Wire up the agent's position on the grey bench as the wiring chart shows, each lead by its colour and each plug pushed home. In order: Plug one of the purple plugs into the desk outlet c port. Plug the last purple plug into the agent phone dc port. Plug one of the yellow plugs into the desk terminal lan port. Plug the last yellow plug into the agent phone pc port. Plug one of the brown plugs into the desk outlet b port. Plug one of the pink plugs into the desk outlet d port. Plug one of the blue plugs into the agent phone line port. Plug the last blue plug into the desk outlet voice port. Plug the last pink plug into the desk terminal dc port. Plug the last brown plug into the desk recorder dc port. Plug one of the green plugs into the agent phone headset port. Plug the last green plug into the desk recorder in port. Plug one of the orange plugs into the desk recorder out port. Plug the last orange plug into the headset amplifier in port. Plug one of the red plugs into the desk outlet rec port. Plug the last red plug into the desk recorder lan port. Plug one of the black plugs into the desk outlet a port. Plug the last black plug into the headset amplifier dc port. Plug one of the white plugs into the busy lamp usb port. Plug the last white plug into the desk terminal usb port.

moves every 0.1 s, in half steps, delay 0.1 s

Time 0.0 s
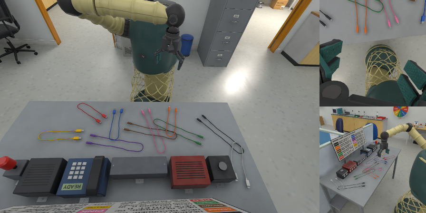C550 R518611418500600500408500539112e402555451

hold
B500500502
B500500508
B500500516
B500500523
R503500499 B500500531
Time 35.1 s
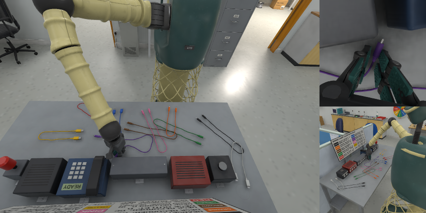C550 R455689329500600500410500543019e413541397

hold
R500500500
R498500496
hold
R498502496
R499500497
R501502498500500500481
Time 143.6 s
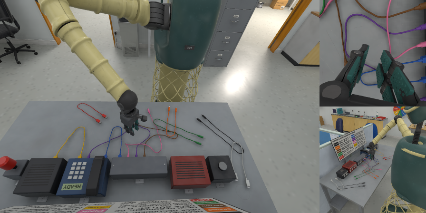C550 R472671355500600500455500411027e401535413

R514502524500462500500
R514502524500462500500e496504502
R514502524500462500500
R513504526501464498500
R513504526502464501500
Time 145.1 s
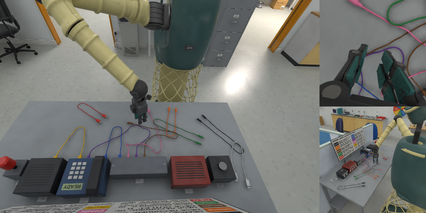C550 R482674375500600500558500419028e402534412

R512502523500462500500
R512504523500462500500e508496493
R515504525500462500500
R515504525500462500500e510498492
R514504524502464501500
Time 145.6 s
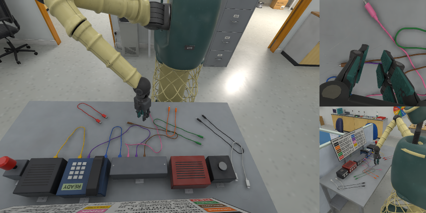C550 R485675382500600500583500445028e405533410

R511504525502462501500
R512504523500462500500e508496493
R514504524500462500504
R514502527500462500500
R513502526501462498500e511494490
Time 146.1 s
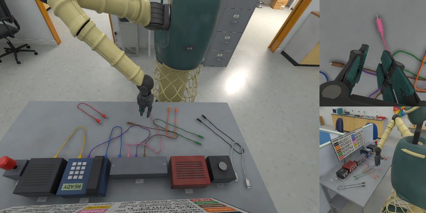C550 R488676388500600500598500478033e409531406

R513502526500462500497
R511504525500462500500
R512504523500464500500e516496488
R514504524500464500500
R512510523500466500500
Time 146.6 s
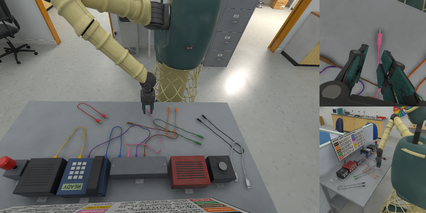C550 R492677395500600500599500514029e413529403

R509516517500472500500
R505524512502484501500e506520482
R500526504
R499518502
hold
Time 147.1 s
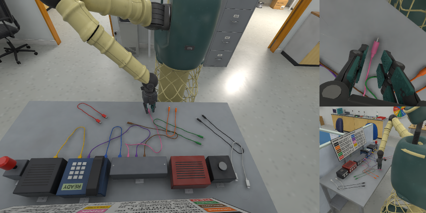C550 R493682398499600501595500530029e415533399

hold
hold
R500506500
R503516499
R504524498
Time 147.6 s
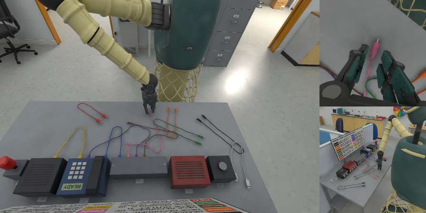C550 R493684398499600500595500530029e416535398

R501526498
R500520500
R502512501
R503506499498502499500
R502502501
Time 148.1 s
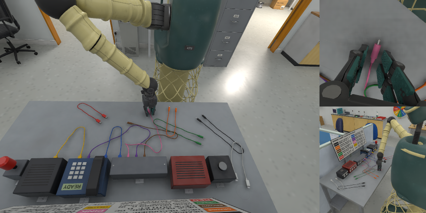C550 R493689398500600500596500530029e416539395

hold
hold
R500500500500500500471
hold
hold
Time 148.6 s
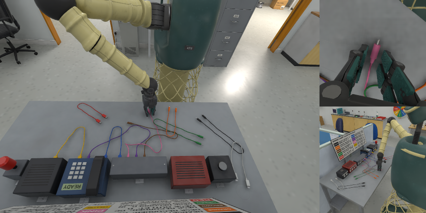C550 R493689398500600500596500529015e416540395

hold
hold
hold
R499484502500504500500
R495470501500510500500e481478524
R484456500500520500500
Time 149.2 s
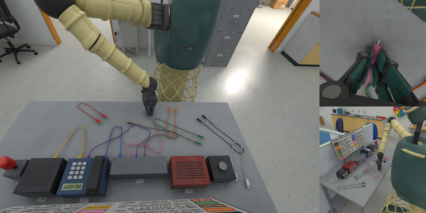C550 R493686398500600500597500525011e414537398

R473450496502528501500
R466452487502534501500e456468560
R464462482500536500500
R459466479500538500500
R457468479502538501500
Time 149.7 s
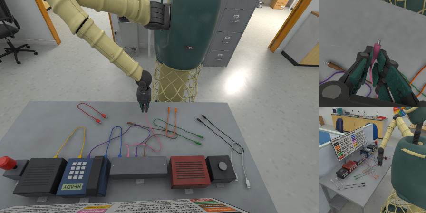C550 R483674394501600500600499494011e402530414

R458468480501538503500
R463470481499538502500e467494553
R460472477499538502500
R457474475500538500500
R460476474502538501500e475500543
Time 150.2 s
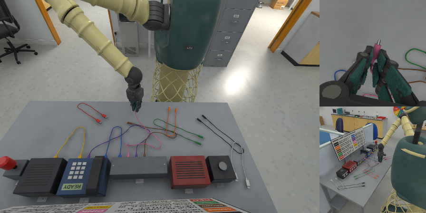C550 R472666388501600500591499459011e393527429

R461480475501538503500
R461482472499538502500
R460484474500538500500e480506535
R457490475500538500500
R457494475499538502500
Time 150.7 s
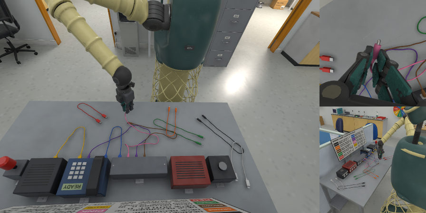C550 R460662381501600500570500429011e387529439

R459494476501536503500e488506521
R459494476502538501500
R458494473500538500500
R460494474499538502500
R458494473499538502500e492506514
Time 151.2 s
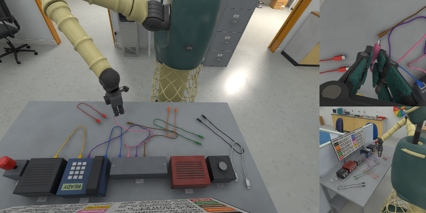C550 R449661374501600501541500409011e384530445

R458494473499538502500
R457494475500536500500
R457494475500536500500e494506510
R460492477499536502500
R465492480499532502500
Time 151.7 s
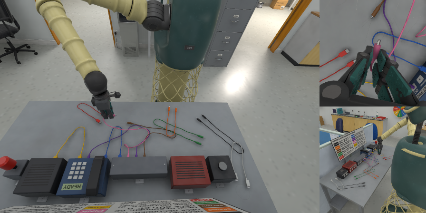C550 R437659367501600500507500400011e382532448

R475494483499522502500e499502502
R484498488501516503500
R492498493
R499498497500502500500
hold
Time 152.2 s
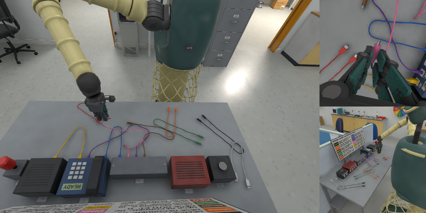C550 R433658364500600500494500400011e382532448

hold
R495500497500508500500
R487502495500518500500
R478504490500526500500
R470506485500532500500e497508501
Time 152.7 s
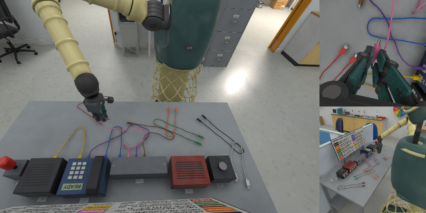C550 R430659363500600500482500402011e382532448

R466506483500534500500
R467506481499536502500
R467504481499536502500
R466508483500536500500e498508496
R464512482500536500500
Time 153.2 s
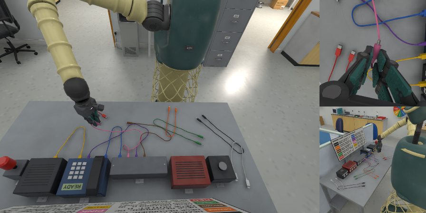C550 R420661358500600500450500413011e382533447

R461516480499534502500
R461516475499534502500e502508485
R462516473499536502500
R461518475500536500500
R461520475500536500500
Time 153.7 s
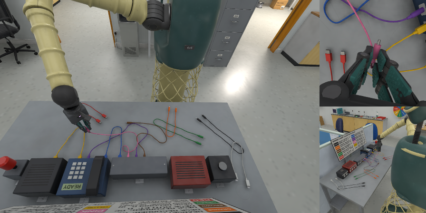C550 R409666351500600501425500434011e383535442

R462520473499536502500e504512481
R462518473499534502500
R463520472497534501500
R464524467497536501500
R463530464499536502500
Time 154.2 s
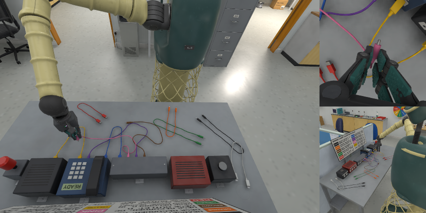C550 R399672343500600500407500463011e385539435

R463534460500536500500
R465536456500534500500
R470536457499532502500
R479528457497526501500e517530459
R488518458497518501500
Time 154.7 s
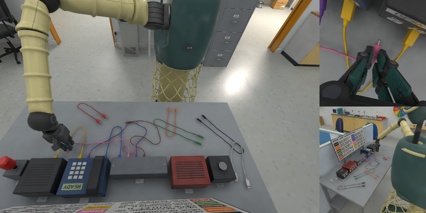C550 R390682331500600501400501493011e390546422

R495508465
R501500470499502502500
R503498483
hold
hold
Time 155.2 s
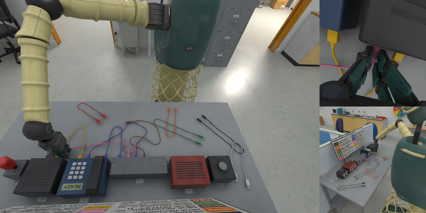C550 R389683325500600500400500497011e393548417

R502496501
R502498501
R502498501
R500496500
hold
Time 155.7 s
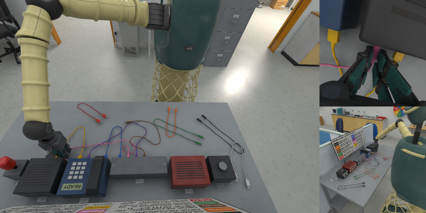C550 R389683325500600500400500497011e393548417

R501496498
R502498497
R503498495
R503498495
R502498492
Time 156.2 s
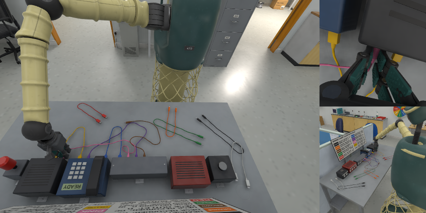C550 R389683324500600500400500497011e393548417

hold
R504498493
hold
hold
R501498494
R502498492
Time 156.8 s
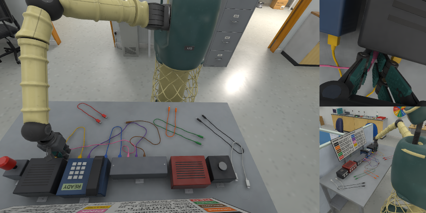C550 R389683323500600500400500497011e394548416

R502498489
R503498488
R504498486
R503498488
R503498488
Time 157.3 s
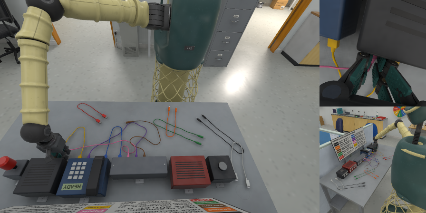C550 R389683322500600501400500497011e394549415

R504498486
hold
hold
R501498494e493504505
R503498499497500501514
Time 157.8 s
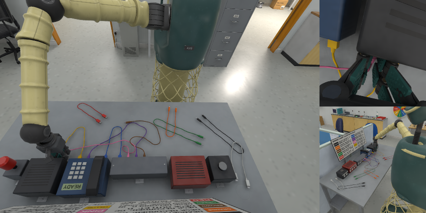C550 R389683322500600501400500497011e394549415

R503498499498500499512
hold
R500498504
R499498506
hold
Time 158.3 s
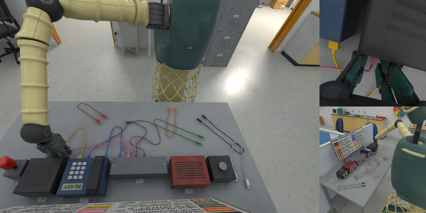C550 R390683322500600500400500497023e393549415

hold
hold
R503498499
hold
hold
R502484504
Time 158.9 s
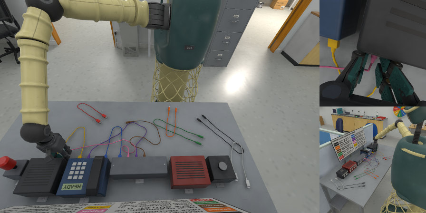C550 R389683322500600500400500497023e393549416

R506468513500502500500
R521460528500510500500
R534462541500518500504
R545468550500524500500e494454534
R550478553500526500500
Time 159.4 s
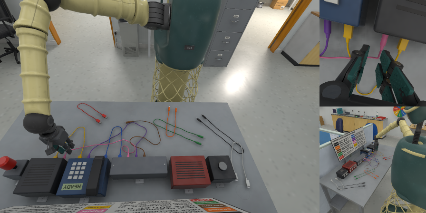C550 R396674330500600500400500509027e392539423

R557486554502528501497
R561490550502530501500e514456508
R564494545501532498500
R563498544501532498500
R563502544503532499500
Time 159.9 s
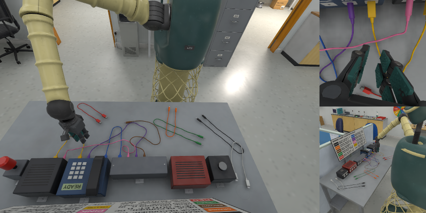C550 R412672343500600499407500537024e396527425

R564502542502532501500e535460479
R566502541500532500500
R568502542501532498500
R567506544501532498500
R565506543500532500500e560460465
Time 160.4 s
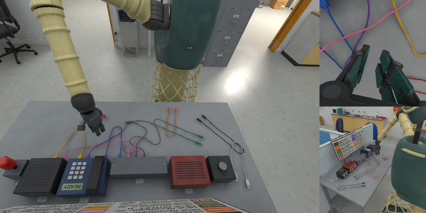C550 R429673355500600500422500563024e408515418

R564504542502532501500
R561504543503532499500
R563506544501532498500
R560508544500532500500e586470453
R563506544500532500500
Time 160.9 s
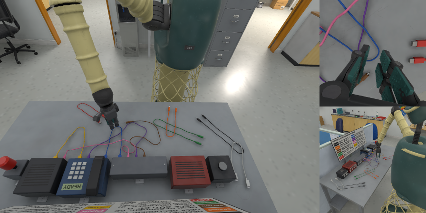C550 R446675367500600500445500584024e430505405

R567504544500532500500
R567504544500532500500
R563508544501530498500
R553514536501526498500
R540520526500522500500
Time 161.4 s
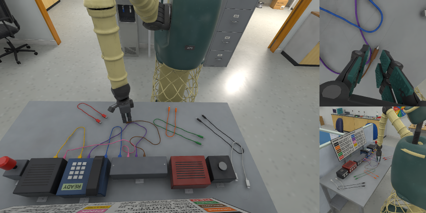C550 R462678378500600500471500596024e462500392

R525526512500512500500
R511528504
R503518499
R498506499
hold
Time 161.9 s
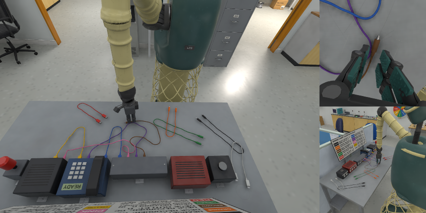C550 R466683380500600500477500597024e471505386

hold
R500504500500500500503
R496510500500500500497
R495516497
R497518498500500500493
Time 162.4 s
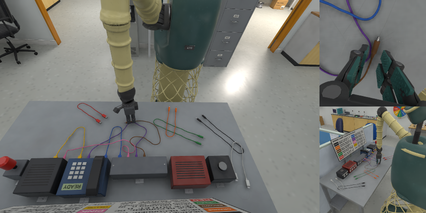C550 R465685379500600500477500597027e470507385

R496518502
R495516509
R495508513
R496500519
R496498519
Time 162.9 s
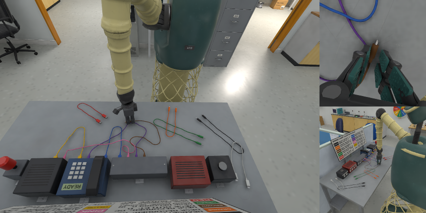C550 R464688382500600500477500597020e472510382

R497500517
R496502514
R498500511e509502496
hold
hold
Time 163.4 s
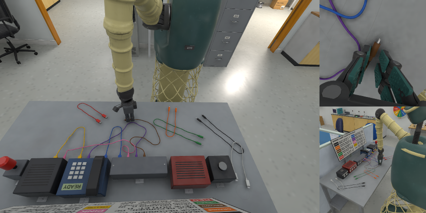C550 R463688385500600500477500597020e474511381

R500500500
hold
hold
hold
R502498501500504500500
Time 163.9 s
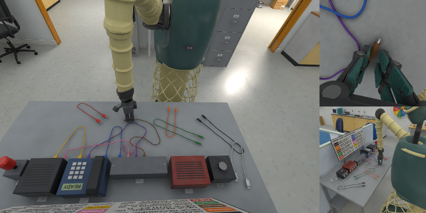C550 R463688385500600500477500597020e474511381

R502498501500508500503
R500500500500512500500
R498502499500514500500
R497504501500510500495
R497506501
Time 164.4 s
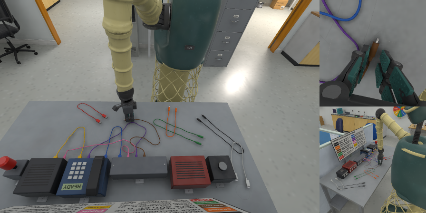C550 R462688385500600500486500599023e473511381

R500506500
hold
hold
R500500500500500500481
hold
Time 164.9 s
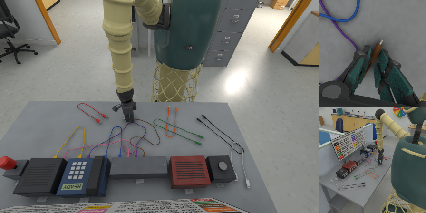C550 R462689385500600500486500599011e473512381

hold
hold
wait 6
R500484500500496500500
R502468497500490500500
R507458492500480500500
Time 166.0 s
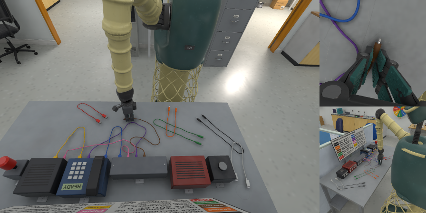C550 R462687384500600500484500599011e471508383

R510456487500472500500
R516464481500466500500
R519476479500464500500
R519484479500464500500
R518486481502464501500e474490517
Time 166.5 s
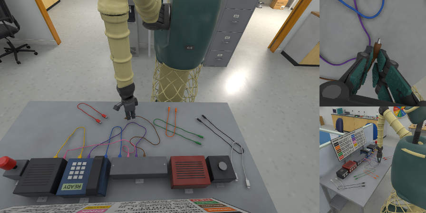C550 R466678380500600500457500590011e468500390

R521486480500464500500
R519484479500464500500
R522486478500464500500
R526488476501462498500
R530488473499462497500
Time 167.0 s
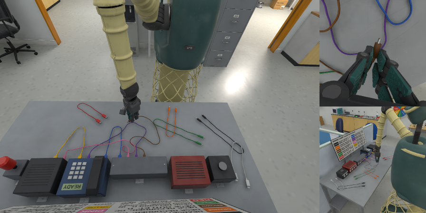C550 R472674374499600500428499570011e458499395

R533490471498464499500e468506507
R539492472500464500500
R542494471500464500500
R542496471500464500500
R541498473500464500500
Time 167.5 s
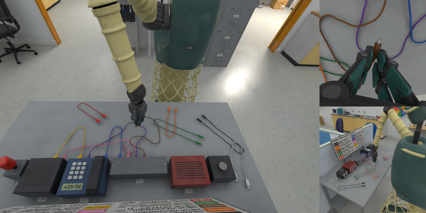C550 R482672367500600500409500541011e452502395

R541498473498464499500e487520490
R542498471498464499500
R547502472499464497500
R553504469501464498500
R562504465500466500500
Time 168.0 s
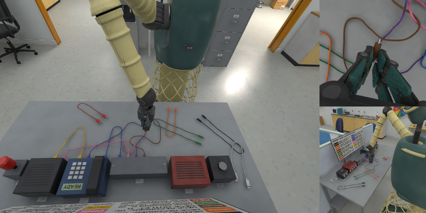C550 R493672359500600500400500507011e450508391

R570506464498472499500e529526471
R573506466498480499500
R573508471500486500500e540524470
R573510473
R578510474e554522471
